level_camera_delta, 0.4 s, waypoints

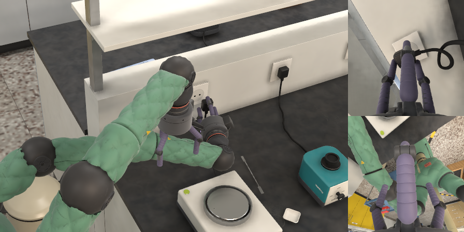R 41 1013 1038, 0 100 0, 46 0 -89, 102. L 163 1217 1462, -13 2 99, 1 100 -2, 45. Camera 1351, 3 65 76, 100 -4 0

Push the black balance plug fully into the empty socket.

R500500500500500500501 L491505514499491500489
